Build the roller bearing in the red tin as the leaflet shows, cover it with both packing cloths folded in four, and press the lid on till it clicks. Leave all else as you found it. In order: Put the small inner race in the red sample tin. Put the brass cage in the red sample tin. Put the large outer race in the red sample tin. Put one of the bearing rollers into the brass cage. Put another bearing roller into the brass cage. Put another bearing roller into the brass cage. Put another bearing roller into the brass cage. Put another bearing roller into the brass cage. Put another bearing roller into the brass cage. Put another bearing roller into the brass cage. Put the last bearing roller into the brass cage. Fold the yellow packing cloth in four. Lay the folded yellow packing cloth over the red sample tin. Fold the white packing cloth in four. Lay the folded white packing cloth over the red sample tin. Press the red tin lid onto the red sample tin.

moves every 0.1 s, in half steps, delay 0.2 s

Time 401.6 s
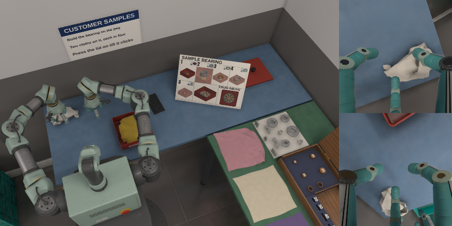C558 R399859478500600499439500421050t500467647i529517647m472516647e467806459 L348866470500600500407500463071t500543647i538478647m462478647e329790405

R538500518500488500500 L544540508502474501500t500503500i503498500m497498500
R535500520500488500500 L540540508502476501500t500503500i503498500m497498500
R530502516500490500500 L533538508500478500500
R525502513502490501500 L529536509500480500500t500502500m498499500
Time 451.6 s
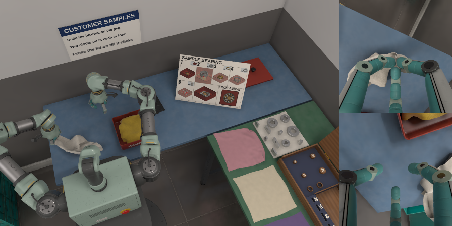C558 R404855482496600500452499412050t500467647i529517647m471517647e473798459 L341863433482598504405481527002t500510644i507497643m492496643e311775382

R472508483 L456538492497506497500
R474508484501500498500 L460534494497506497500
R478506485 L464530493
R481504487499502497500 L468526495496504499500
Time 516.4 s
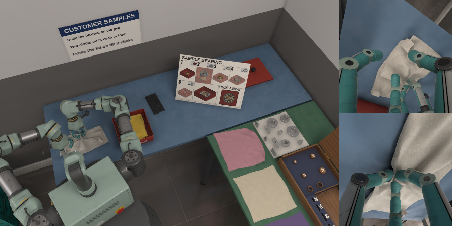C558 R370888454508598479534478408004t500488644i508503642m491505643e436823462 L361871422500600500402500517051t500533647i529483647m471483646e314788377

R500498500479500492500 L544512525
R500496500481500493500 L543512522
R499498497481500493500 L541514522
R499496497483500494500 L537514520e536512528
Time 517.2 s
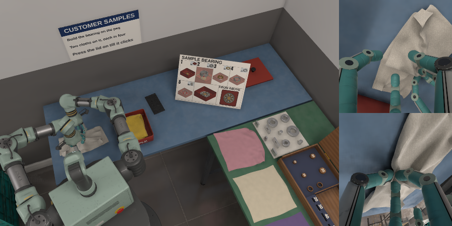C558 R370887454515590460531457415004t500488644i508503642m491505643e429824459 L374876431500600500401500517051t500533647i529483647m471483646e326792387

L518518509
L514516507
hold
hold
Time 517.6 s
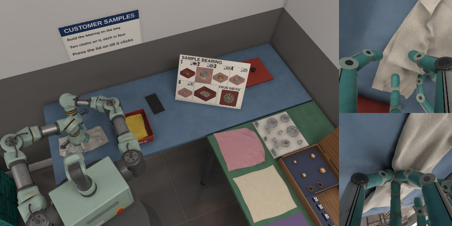C558 R370888454515590458531456416004t500488644i508503642m491505643e428824459 L378880433500600500401500517051t500533647i529483647m471483646e329795390

L501500498
hold
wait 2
L499500497
L499504497
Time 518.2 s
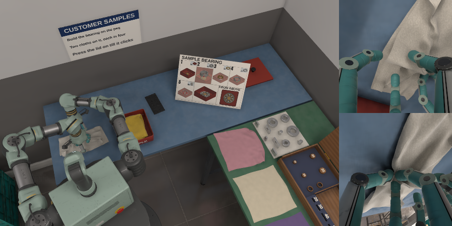C558 R370888454515590459531456416004t500488644i508503642m491505643e428824459 L379881434500600500401500517051t500533647i529483647m471483646e330796390

L499512497
L499518497
L501522498
L500522500
L500516500
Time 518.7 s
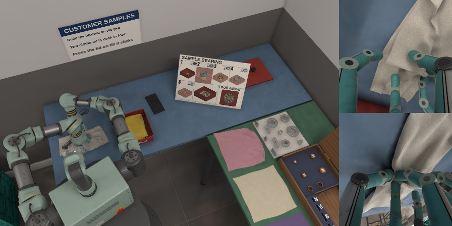C558 R370888454515590459531456416004t500488644i508503642m491505643e428824459 L379883434500600500401500517051t500533647i529483647m471483646e330798390

L499512497
hold
hold
hold
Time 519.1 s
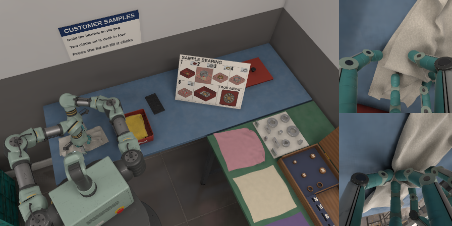C558 R370888454515590459531456416004t500488644i508503642m491505643e428824459 L378886434500600500401500517051t500533647i529483647m471483646e330800391

hold
L501500498
L501502498
L499506497
L499506497
L499508497
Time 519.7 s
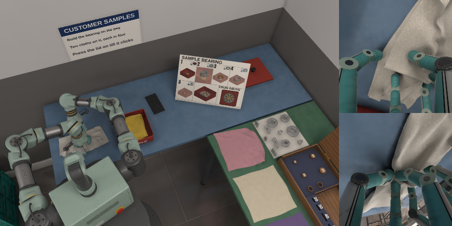C558 R370888454515590459531456416004t500488644i508503642m491505643e428824459 L379887434500600500401500517051t500533647i529483647m471483646e330801391

L501508498
L501508496
L500508496m500501500
hold
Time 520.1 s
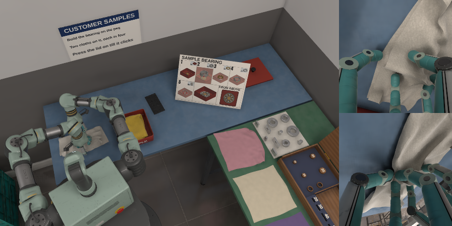C558 R370887454515590459531456416004t500488644i508503642m491505643e428824459 L378888434500600500401500517051t500533646i529483647m471483646e330801391

Lm499500501
L500506496
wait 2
Lt500497500i496503499m503502500
Lt500489497i486508495m513508496
L500504496t500482494i478513490m522513491
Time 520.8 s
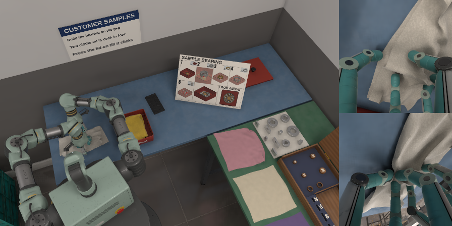C558 R370888454515590459531456416004t500488644i508503642m491505643e428824459 L378888434500600501401500517050t500533646i528483647m472483646e330801391

Lt500483494i480512491m520512491
L501502496t500489496m513508494
Lt500497501i498501501m502501501
L501502496t500501503i502499504m498499504
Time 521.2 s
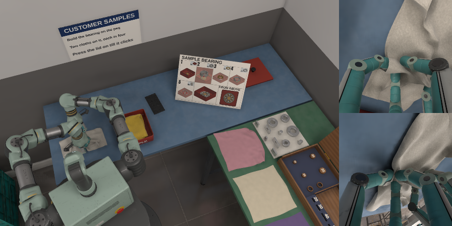C558 R370888454515590459531456416004t500488644i508503642m491505643e428824459 L378889434500600500401500517009t500516641i509495639m490495639e330802391

L499504497t500502503i504498504m496498504
Li504498503m496498503
Li503498503m497498503
Lt500503502i502498502m497498502
Lt500506503i505497503m494497503
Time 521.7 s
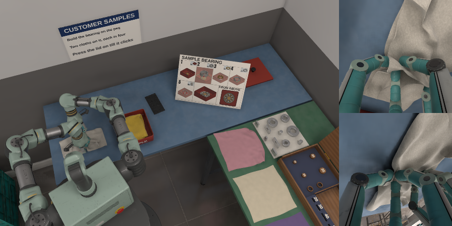C558 R370887454515590459531456416004t500488644i508503642m491505643e428824459 L378889434500600500401500517013t500515643i512493643m488493643e331802391

Lt500509503i509495503m491495503
Lt500510503i510494503m490494503
L500506496t500510503i511494503m490494503
L500504496t500510503i510494503m491495503
Lt500502502i500500501m499500501
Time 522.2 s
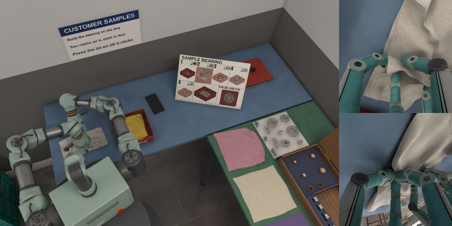C558 R370887454515590459531456416004t500488644i508503642m491505643e428824459 L379889434500600500402500517026t500521644i518490645m482489645e331802391

Lt500495499i492504498m508505498
Lt500488496i483509493m516509493
Lt500485494i481511490m519511490
Lt500488495i484509491m515509491
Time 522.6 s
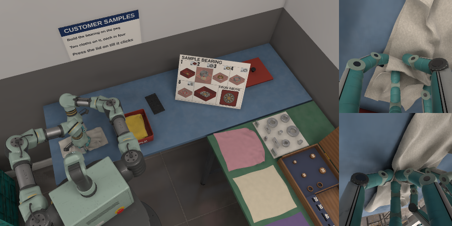C558 R370888454515590459531456416004t500488644i508503642m491505643e428824459 L378889434500600500401500517016t500518644i513493643m487492643e331802391

Lt500492497i490505495m510506495
Lt500495499i494503498m507505497
L501504496t500497500i497502499m505503499
Lt500499500i499500500m502501500
Lt500500501i501499501m500500501
Lt500497500i497501499m504503499
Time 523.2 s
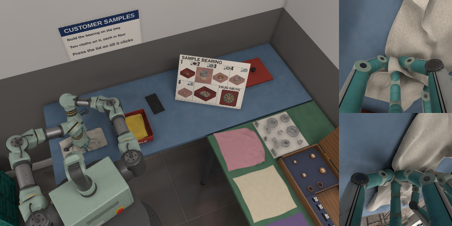C558 R370887454515590459531456416004t500488644i508503642m491505643e428824459 L378889434500600500401500517007t500514643i508496642m490494643e330802391

Lt500496499i496502498m505503498
Lt500491496i489506493m511507493
Lt500487494i484509490m516510490
L500504496t500486493m517510489
hold
L500506496i484509489m517510489
hold
hold
hold
hold
L501504496
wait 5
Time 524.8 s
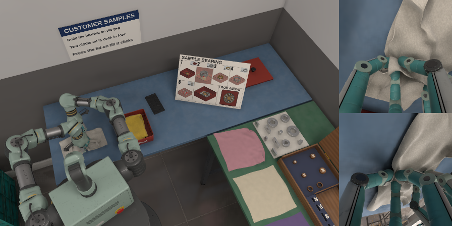C558 R370887454515590459531456416004t500488644i508503642m491505643e428824459 L378889434500600500401500517006t500513644i507496643m491494643e330802391

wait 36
R501492496 L500500496
R501488496502500501500 L500494496502498501500
R501482496 L500488496
R501480498 L501482496504500501500
R501476498502500501500 L501476498504500501500
R501474498504500501500 L499472497504500501500
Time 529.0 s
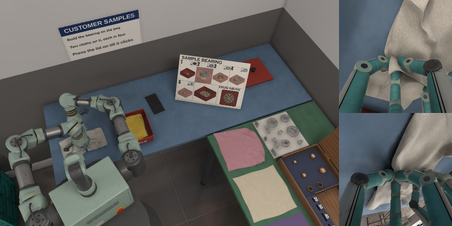C558 R370886454515590459531457415004t500488644i508503642m491505643e429823459 L378888434500600501401500517005t500512643i507496643m491494643e330801391

R503472497 L499470497504500501500t500488494
R501470496504500501500 L499468497504500501500m517510489
R501468496504500501500 L499466497506500502500
R501466496 L499464497506500502500t500488494
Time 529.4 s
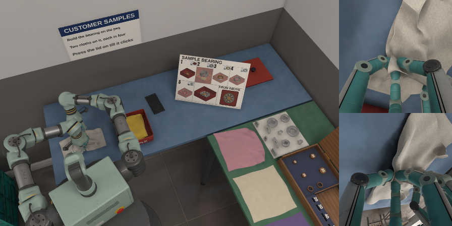C558 R370882454514591461531458415004t500488644i508503642m491505643e430820460 L378883434499600503401498517004t500511643i507496643m491495643e330797390

R501466496504500500500 L497462497506500502500i483509488m517510488
R501464498504502500500 L497460497506502502500t500487493
R501460498506504502500 L497458497508504503500
R501458498506508502500 L497456497508508503500
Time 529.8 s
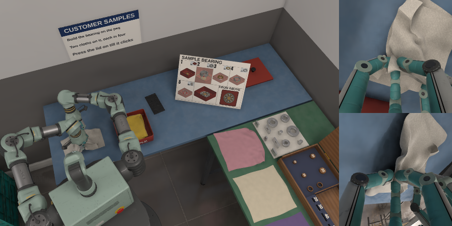C558 R371876454514592463531460414004t500488644i508503642m491505643e431816461 L378877434498600507401497517004t500511643i508496643m492495643e329793389

R501454498506508502500 L497456497508508503500
R501454498504510501500 L496454499508508503500
R500454500504508501500 L494454498508508501500
R500452500506510502500 L494454500510510502500
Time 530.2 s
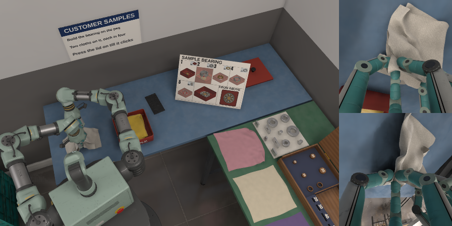C558 R371870454511593465528463411004t500488644i508503642m491505643e433811462 L377870434496599511402494521004t500511643i508496643m492495643e328787387

R499452502506508500500 L492454499510510502500
R499450502506510500500 L492454499509510503500
R501452503506510500500 L490454498508510503500
R501454503506514502500 L489454500508514503500
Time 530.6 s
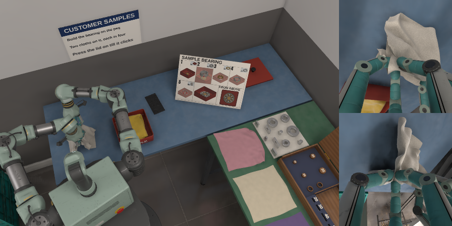C558 R370862455509594468523466409004t500488644i508503642m491505643e435806463 L376863435496599517404492526004t500511643i508496643m492495643e326782384

R503456503506524502500 L487456501508524501500
R505458504504534501500 L482458504506534500500
R506460507504542500500 L477462504504542500500
R508462507504544500500 L472462507504544500500
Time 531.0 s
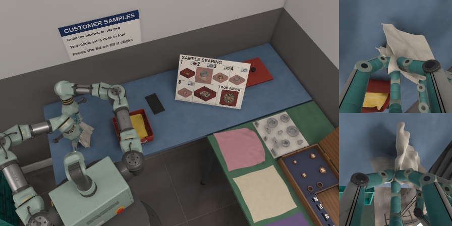C558 R371855456504595470512470406004t500488644i508503642m491505643e438801463 L374856436497598521408490537004t500511643i507496643m492495643e324778381

R510464508504544500500 L471464509504544500500
R511464506504544500500m518489488 L471464509504544500500
R511466504503546499500 L473466509504546500500
R510466502503546499500 L472468511503546499500
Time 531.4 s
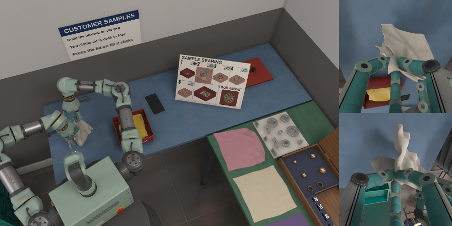C558 R372850458498596472491472404004t500488644i508503642m491505643e442797464 L370851437503597523418489556004t500511643i507496643m491495643e320776377

R508470501503548499500e526470499 L474470512503546499500
R506470500503546499500e522470498 L474472514502546501500
R506472500503544499500e520472497 L475474514503546499500
R507474498500542500500e520476497 L475476514503544499500
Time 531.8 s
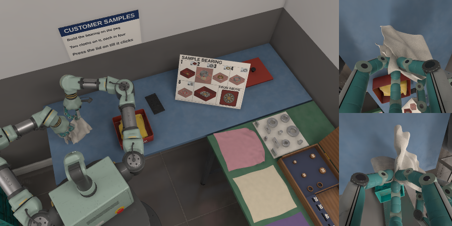C558 R373844459490596475462474411004t500488644i508503642m491505643e449790464 L365845440510597523438488578004t500511643i507496643m491495643e316776373

R506476496500542500500 L478476513503542499500
R506478496501540498500 L480478514503540499500
R504480495503538499500 L482478513503538499500
R504482495503536499500 L482482513503536499500
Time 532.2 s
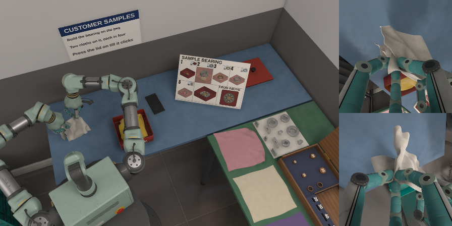C558 R374841459485597479442474423004t500488644i508503642m491506643e453786463 L362842443516597521459487590003t500511643i507496643m491496643e314776371

R502484494503532499500 L486484510500532500500
R502484494501528498500 L486486510500530500500
R501486496501524498500 L488486508500526500500
R501488496500522500500 L491488507503522499500
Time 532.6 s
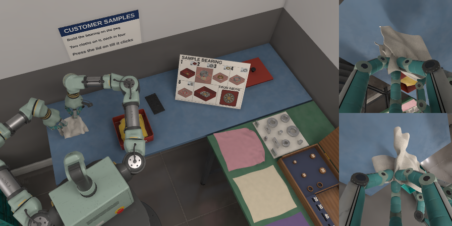C558 R374838459482597483428476435004t500488644i508503642m491506643e455782463 L359839445520596517477487597003t500511643i507496643m491496643e314777372

R501490496 L494490504
hold
L499496497
hold
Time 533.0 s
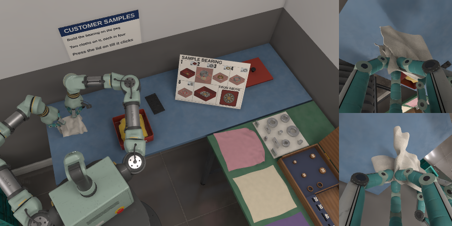C558 R374837459481597485422475442004t500488644i508503642m491506643e456781462 L358838446522596516487487598003t500511643i507496643m491496643e315778373

hold
hold
hold
hold
